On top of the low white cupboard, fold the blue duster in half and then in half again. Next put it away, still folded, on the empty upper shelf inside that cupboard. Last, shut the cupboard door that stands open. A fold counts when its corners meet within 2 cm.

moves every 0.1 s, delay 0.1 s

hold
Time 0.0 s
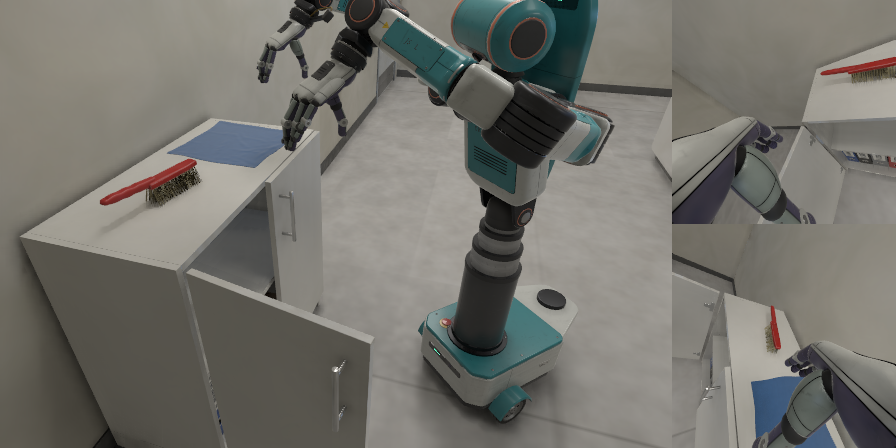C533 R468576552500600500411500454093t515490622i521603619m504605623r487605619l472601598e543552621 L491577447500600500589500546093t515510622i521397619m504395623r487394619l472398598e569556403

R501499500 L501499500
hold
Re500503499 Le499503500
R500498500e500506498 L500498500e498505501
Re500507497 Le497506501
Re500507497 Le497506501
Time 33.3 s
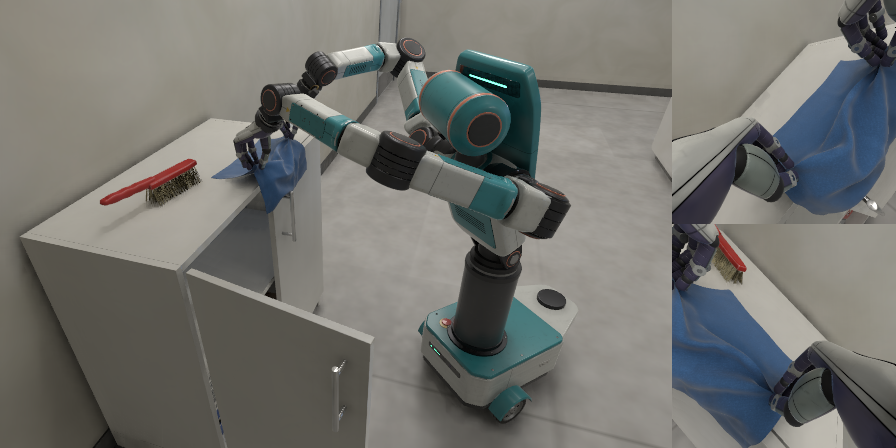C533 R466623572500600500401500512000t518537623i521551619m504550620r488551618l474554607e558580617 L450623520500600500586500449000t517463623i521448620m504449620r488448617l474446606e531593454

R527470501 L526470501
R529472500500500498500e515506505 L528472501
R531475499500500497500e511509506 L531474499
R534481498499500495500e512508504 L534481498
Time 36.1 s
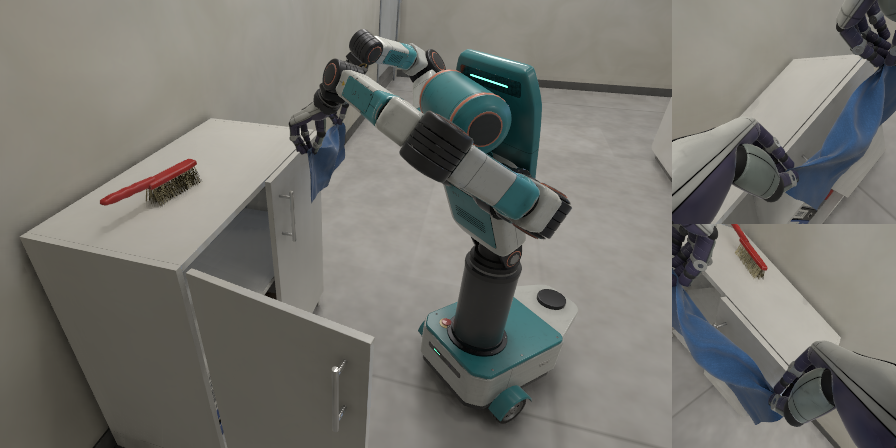C533 R502613569511599499401512512000t518537623i521551619m504550620r488551618l474554607e576590622 L485613517500600500586500449000t517463623i521448620m504449620r488448617l474446606e545576432

hold
hold
R488498504500500501500 L487498504
R474497508500500503500 L474497508501500501500
R467498510500500504500 L467498511501500502500
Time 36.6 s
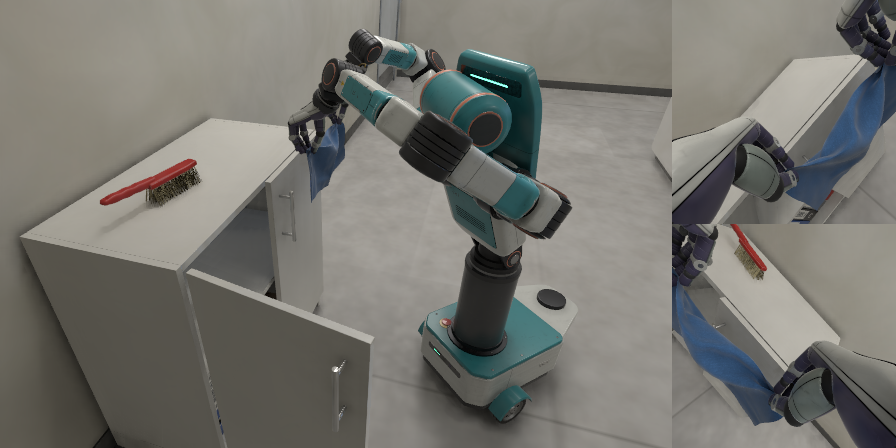C533 R500612570511599499401511512000t518537623i521551619m504550620r488551618l474554607e575589622 L483612517500600500586500449000t517463623i521448620m504449620r488448617l474446606e544577433

R466497510500500504500 L466497510502500504500
R465498511500500505500 L466498510504500507500e491507517
R465502511501500505500 L465502510505500510500
R466505511501500504500 L466506510506500511500
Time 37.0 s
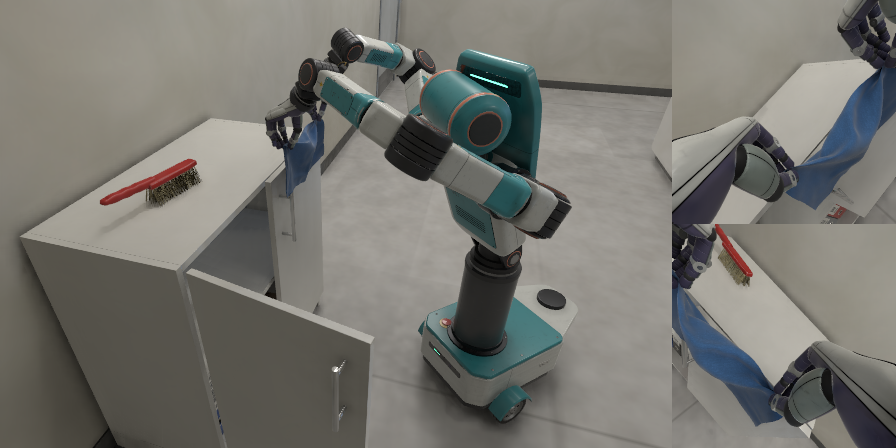C533 R484612575505600499401505512000t518537623i521551619m504550620r488551618l474554607e566590623 L467611522494600504586507449000t517463623i521448620m504449620r488448617l474446606e538581442

R466508511501500504500 L467509510507500512500
R467512511 L468512509507500512500
R469513510 L470514509506500511500
R471515509 L472516508506500510500
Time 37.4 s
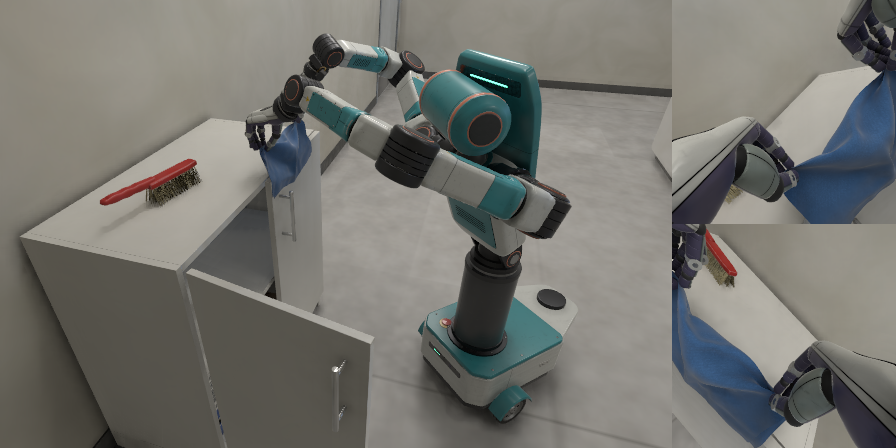C533 R469615580500600500401500512000t518537623i521551619m504550620r488551618l474554607e558591623 L452615527478597513583526450000t517463623i521448620m504449620r488448617l474446606e534588445

R473516509 L474517508506500510500
R475517508 L477517507506500510500e494514504
R477517508 L479518506505500510500e493519504
R480515508 L480516506505500509500e491527504
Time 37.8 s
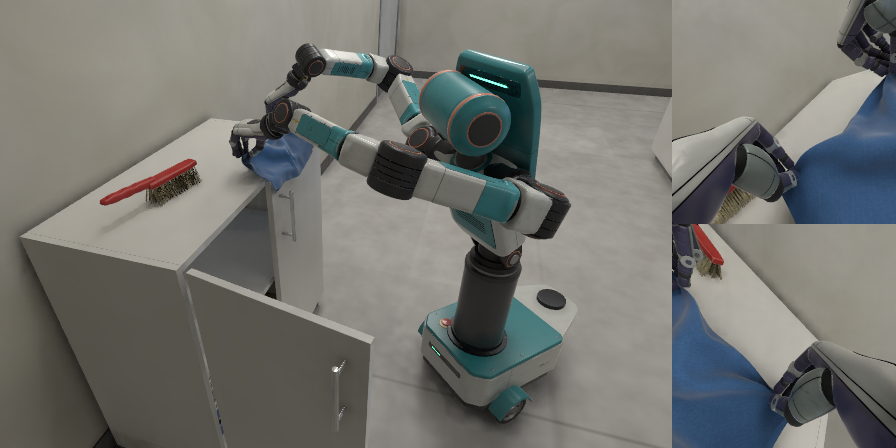C533 R456623584500600500401500512000t518537623i521551619m504550620r488551618l474554607e549595623 L439623531464591522578542453000t517463623i521449620m504449620r488448617l474446606e531595448

R481512507 L481513504505500508500
R482511505 L482511503504500507500
R483508505 L483508503503499506500
R484505505 L484506503503499505500
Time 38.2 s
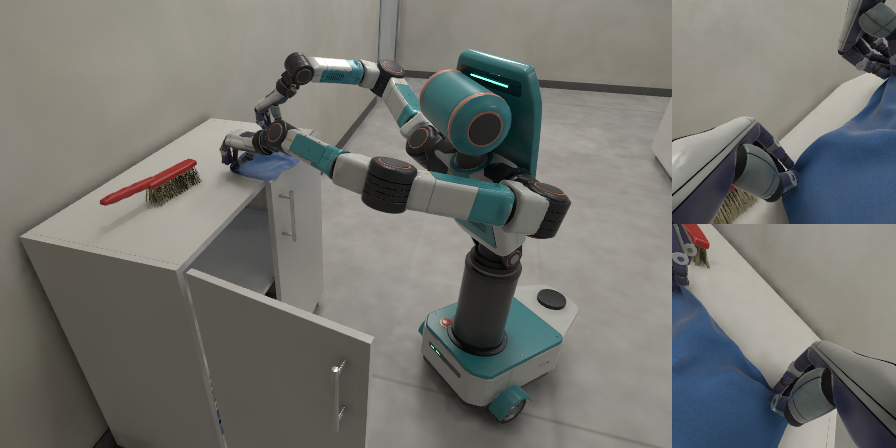C533 R447629587500600500401500512000t518537623i521551619m504550620r488551618l474554607e543598623 L430629534454584528572554456000t517463623i521449620m504449620r488448617l474446606e528605451

R486504505 L486505503503500505500
R492502504 L491503502
R499500503 L498500502
hold
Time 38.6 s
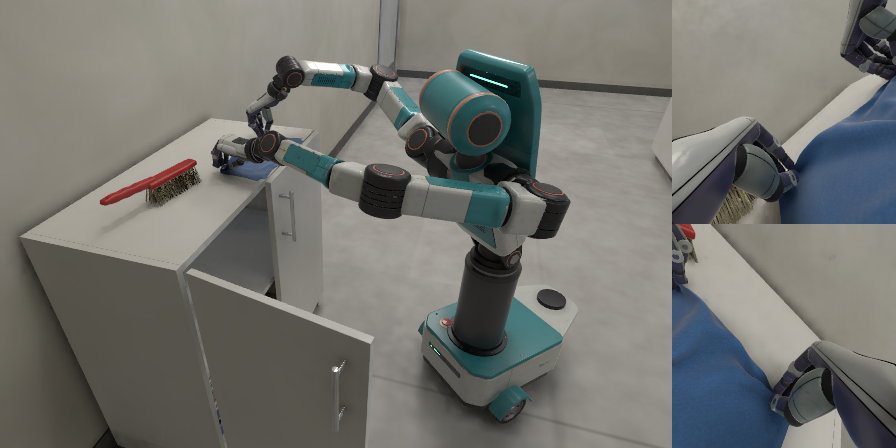C533 R441631589500600500401500512000t518537623i521551619m504550620r488551618l474554607e538601622 L424631535449580531569560459000t517463623i521448620m504449620r488448617l474446606e526610455

R501499500
hold
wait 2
R501499500 L501498500
hold
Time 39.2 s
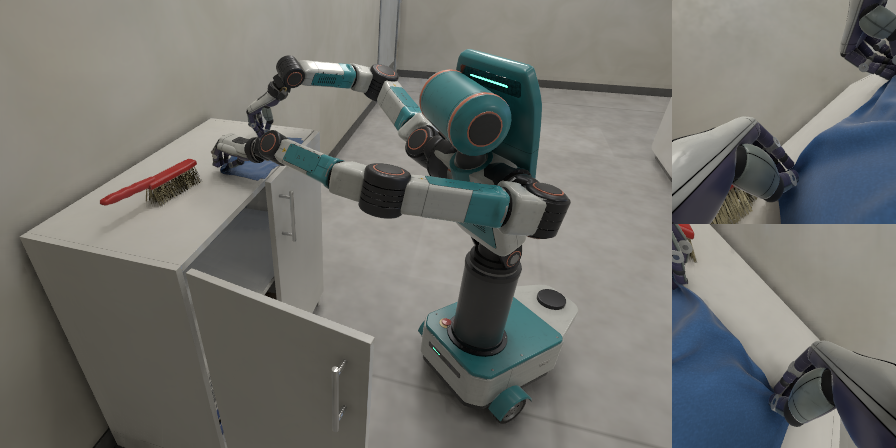C533 R441631589500600500401500512000t518537623i521551619m504550620r488551618l474554607e539601622 L424631535448580531569560459000t517463623i521449620m504449620r488448617l474446606e526610455

hold
hold
hold
Le499503500
Le498510499
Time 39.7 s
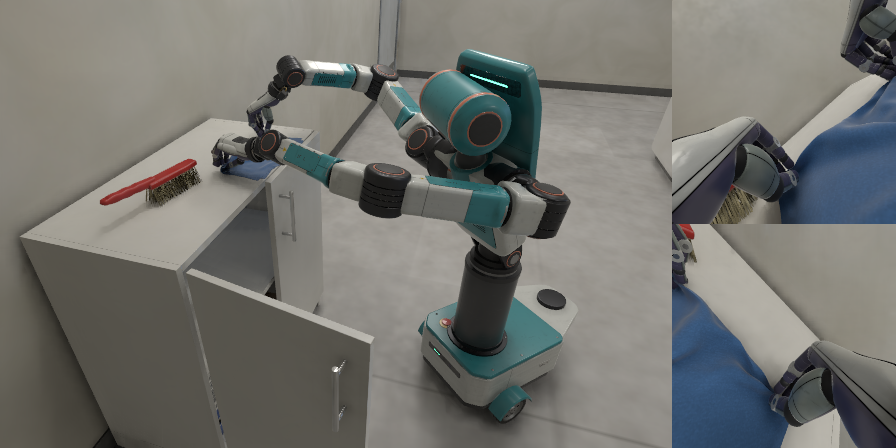C533 R442631589500600500401500512000t518537623i521551619m504550620r488551618l474554607e539600622 L424631535448580531569560459000t517463623i521449620m504449620r488448617l474446606e526610455

Rt496499499i500504502m500507503r500507502l499505501 Lt497501499i500497501m500494503r500493502l499495501e498513499
R500498500t496495499i500514504m500512503r500509501l499510501 L500499500t497505499i500487504m500486504r500489502l498489501
R499498500t496491499i500518504m500514503r500513501l498514501 L499497501t497510498i500481504m500484503r500487502l499490501
R497500500t499489500i500515502m500513501r500508500l499510500 L498498502t499511499m500487501r500488501l499489501
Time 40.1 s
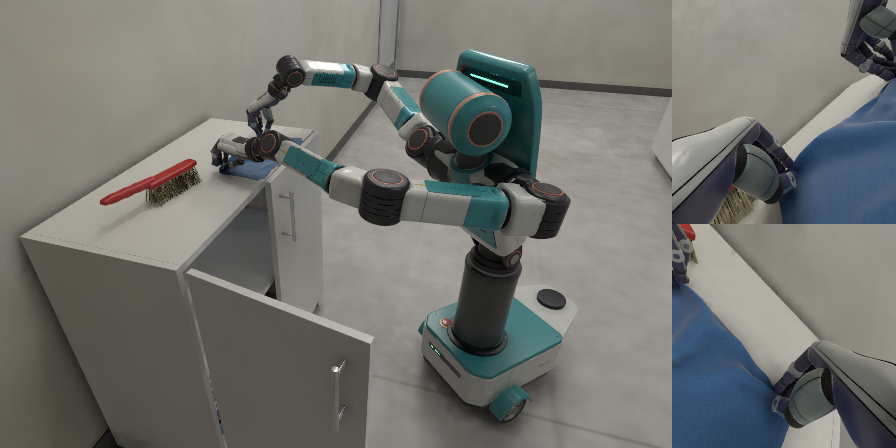C533 R442631589500600500401500512005t516536622i521556621m504556622r488557619l473559608e539600622 L424630535448580530569560459005t515464622i521444621m504443622r488442619l473441607e526614455

R497499501t500489500i500511500m500512500r500512501l501509500 L498497502t500511500i500490500m500490500r500488500l500490500
R498498501t501489500i500509500m500511500r500513500l501510499 L499497502t501510501i500491500m500491500r500490500l500489499
R498499501t501490500i500509499m500510500r500511500l500512499 L499497502t501510501i500491500m500491500r500490500l501489499
R498500500i500506499r500508500 L499497501t501509500i500493499l500491499
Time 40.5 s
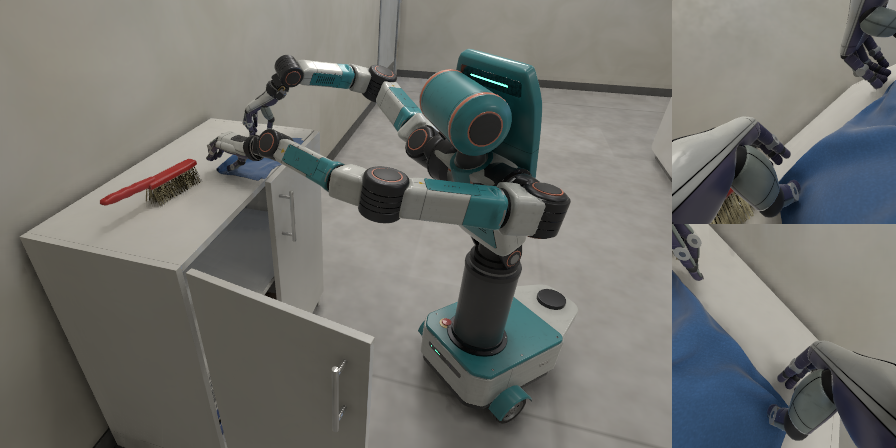C533 R440630590500600500401500512035t515523622i521573624m504573623r488572620l473572608e537601622 L423630535448580531569560459034t515477622i521427624m504427623r488427619l472428608e526614457

R498499499 L499498500t500508500
R497499499 L498498500t500507500i500500499
R497498500 L498497501t500506501
R499491501 L500491501
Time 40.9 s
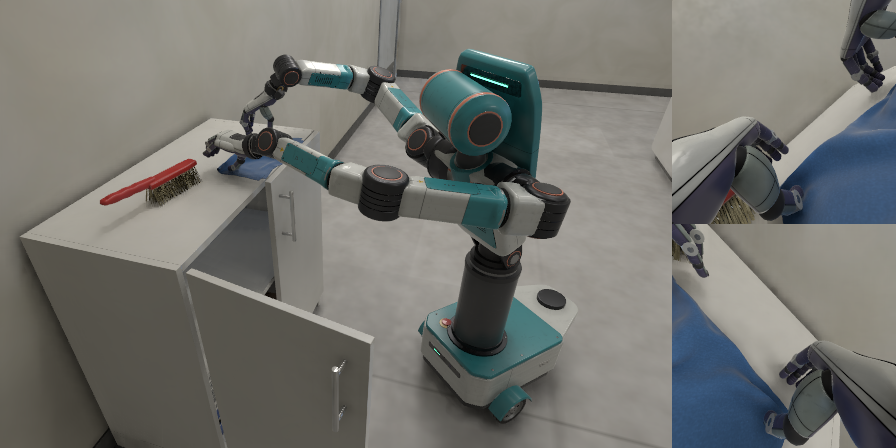C533 R439630590500600500401500512048t515516622i521579623m504579623r488579620l472581607e536602621 L423629536448580531569560459047t515483621i521420623m504421623r487421620l472419607e526613458

R501480500 L503482499e502487499
R508475499500500503500 L509476496500500499500t500499500
R517477497501502506500 L516477494499499498500t500497499
R529484495502503510500 L524486489497499496500
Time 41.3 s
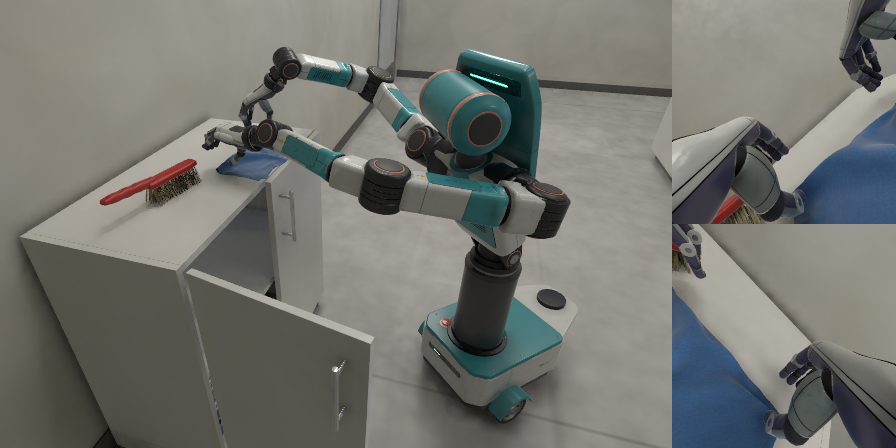C533 R440624590498600500401498512048t515516622i521579623m504579623r488579620l472581607e536601621 L424622535449580531569559459051t515487622i521421623m504421623r487421620l472419607e527609457

R540496493502504513500 L531496485496498493500t500498500
R546503493502505515500 L535502482496498491500e509483466
R547504493502505515500 L536504482495498491500
R542504493502504513500 L532504484495498492500
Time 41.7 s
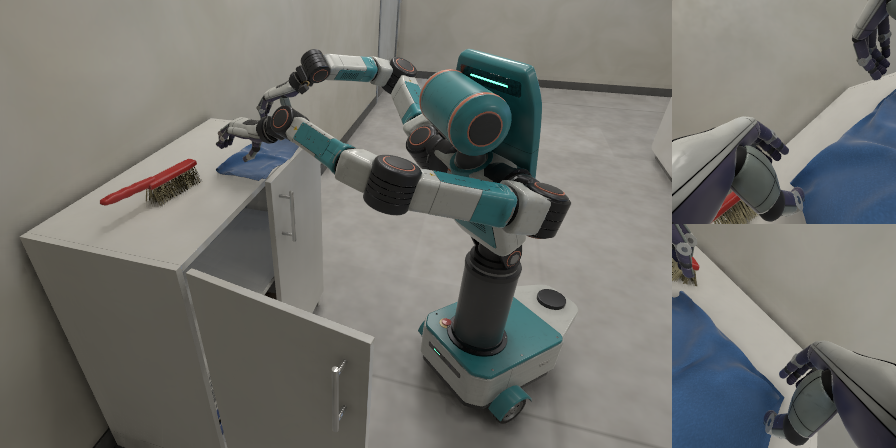C533 R455621587479598505404479518048t515516622i521579623m504579623r488579620l472581607e557596625 L437620529456586525575551458048t515485622i521421623m504421623r487421620l472419607e529601444

R534504494502503511500 L527503488496499493500
R521503496501502507500 L517502492
L506501497499500498500
hold
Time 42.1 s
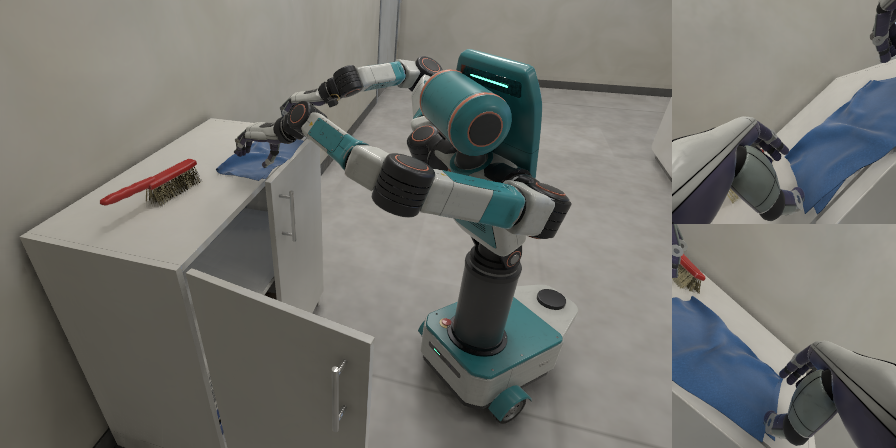C533 R469622584463592509410462522048t515516622i521579623m504579623r488579620l472581607e575596625 L449621523463591519580542457048t515484622i521421623m504421623r487421620l472419607e532597436

R500499500
L501499500
R499503502 L500504501
R496510505 L498510504
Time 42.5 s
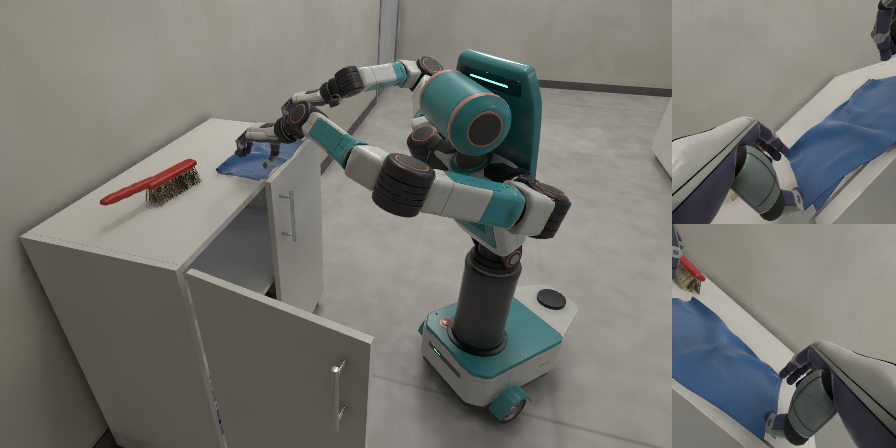C533 R469622584463593509410462522048t515516622i521579623m504579623r488579620l472581607e575596625 L449621523464591519581541457048t515484622i521421623m504421623r487421620l472419607e532597436

R495512506 L497513505
R497512505 L497512504
R499510503 L499509501e499502501
R499508502 L500508500
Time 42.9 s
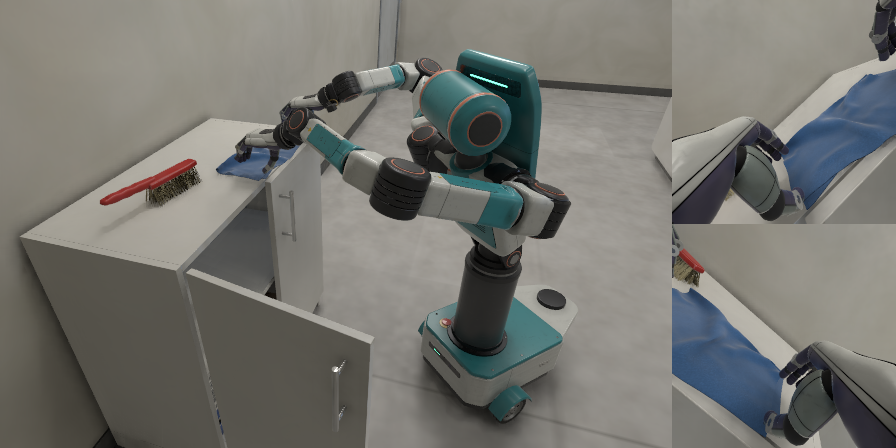C533 R468627586463593509410462522048t515516622i521579623m504579623r488579620l472581607e575597625 L447627525464591519581540457048t515484622i521421623m504421623r487421620l472419607e531600437

R500506501 L500507500
R501506500 L500506500
R501504501 L501504500
R500503503
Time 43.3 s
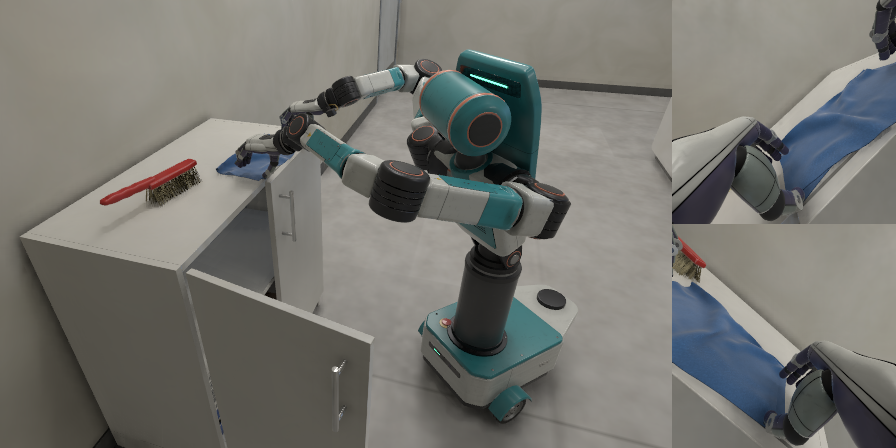C533 R467630587463593509410462522047t515517622i521579623m504579623r488579620l472581607e575598625 L447630525464591519581541457047t515484622i521421623m504421623r487421620l472419607e531601437

R499502505t499498501
R500502507t499497501
R501502508t498496501 Lt500502500
R501502508t498495501
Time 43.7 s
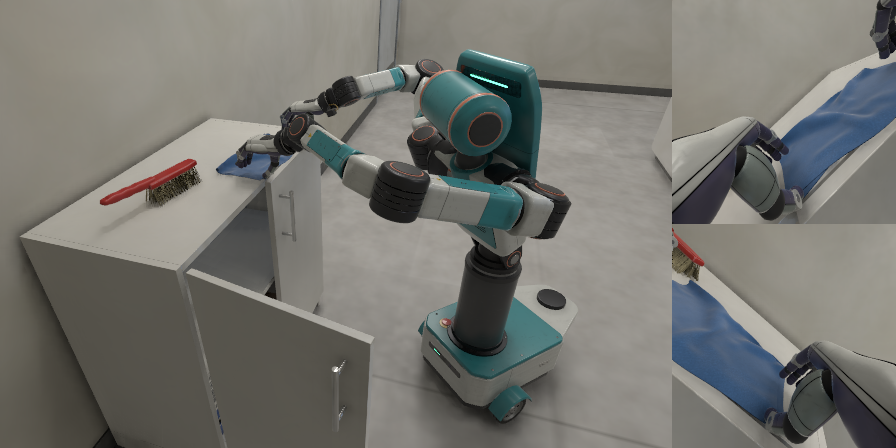C533 R467630589463593509410462522045t516519622i521579623m504579623r488579620l472581607e577598625 L448630524464591519581540457046t515482622i521421623m504421623r487421620l472419607e531601437

R500502508t497494501 Lt500503500
R500502507t497493501
R500502505 Lt500503501
Rt497493500 Lt500503501
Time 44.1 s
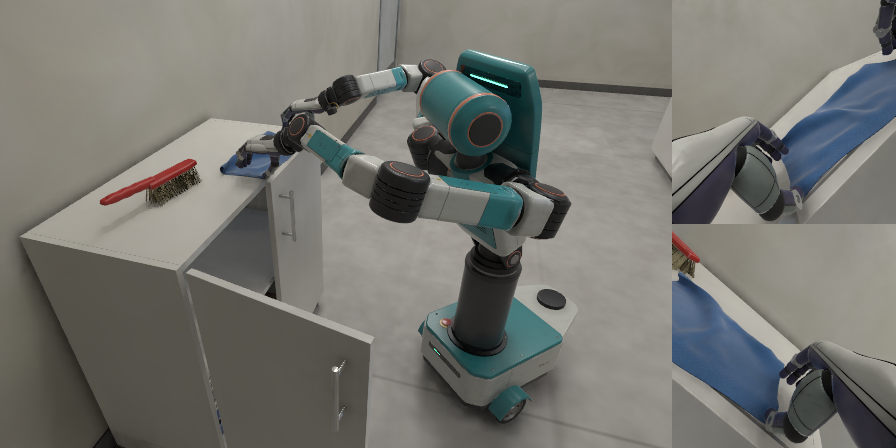C533 R468630591463593508410462522045t516519622i521579623m504579623r488579620l472581607e579598625 L448630524464591519581540457046t515483621i521421623m504421623r487421620l472419607e531601437

Rt497492500 Lt500504501
hold
Rt497492501
Rt497489501i500503500m500503500r500503500l500503499 Lt500505501i500499501m500499500r500499500l500499500
